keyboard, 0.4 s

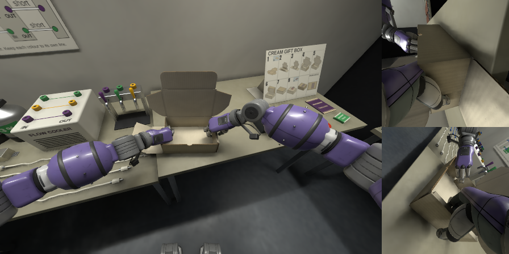R 113 476 363, 3 95 32, -100 3 1, 28, tips 15 25 125, 24 68 125, 6 68 125, -10 38 61. L -118 483 382, -4 54 84, -100 0 -5, 0, tips 11 -38 124, 21 -50 124, 6 -50 125, -10 -43 56. Base. Head 0 50. Camera 522, 0 76 65, 100 0 0

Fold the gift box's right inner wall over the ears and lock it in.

R> f1 e1 l6 x1 ring 0 3 3
